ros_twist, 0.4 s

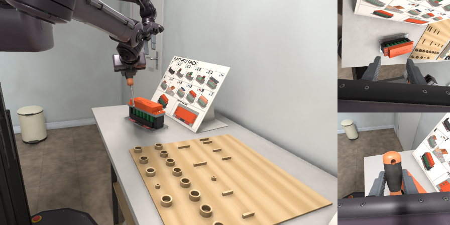R 407 2 231, 5 85 -53, 100 0 9, 33. L 533 242 301, -3 -53 -85, 40 -78 47, 52. Base. Camera 326 -893 389, 26 91 -34, 97 -26 5

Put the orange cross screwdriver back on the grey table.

right_twist: {linear: {x: -0.093, y: -0.007, z: -0.088}, angular: {x: -1.30, y: -0.08, z: 0.33}}
right_gripper: {position: 0.000}
left_twist: {linear: {x: 0.023, y: 0.065, z: -0.011}, angular: {x: -0.12, y: 0.05, z: 0.14}}
left_gripper: {position: 0.052}
cmd_vel: {linear: {x: 0.000, y: 0.000}, angular: {z: 0.000}}
